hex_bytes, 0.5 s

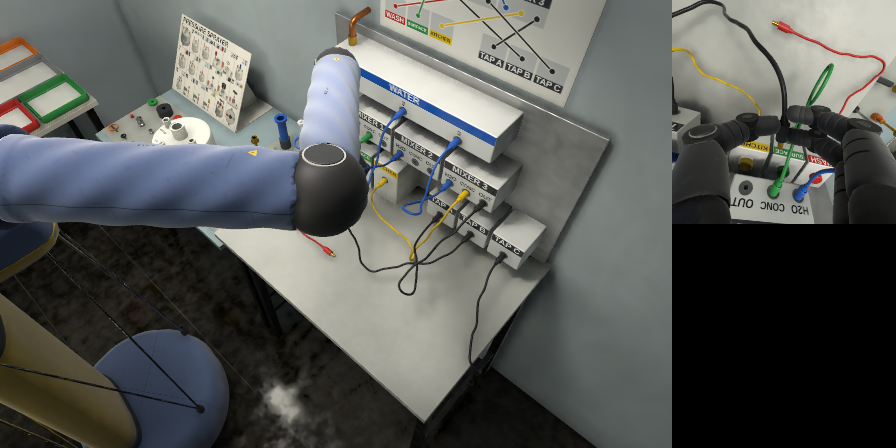R -40 944 875, 2 99 14, -89 -4 45, 6, tips 0 -16 158, 15 12 160, -15 14 160. Base. Camera 1961, -5 80 60, 100 6 0

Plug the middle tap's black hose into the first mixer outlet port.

71879779D81B7EC97AFFF800800800800800800800800800800800800
